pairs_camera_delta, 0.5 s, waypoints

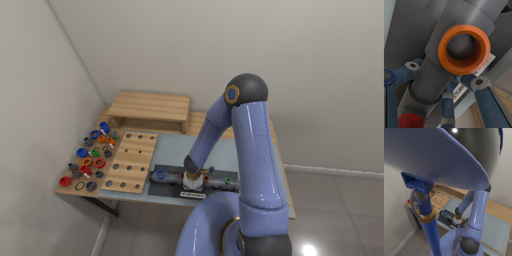R 5 283 809, -1 61 79, -10 79 -61, 26, tips 0 -47 147, 7 4 148, -6 3 148. Base. Camera 842, 0 -62 -79

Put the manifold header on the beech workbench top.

position x=+0 y=+0 z=+0 grip=+6 thumb thumb_x=+0 thumb_y=+33 thumb_z=-10 index index_x=-32 index_y=-18 index_z=-30 middle middle_x=+32 middle_y=-19 middle_z=-31 | base forward=+0 left=+0 turn_left=+0.0
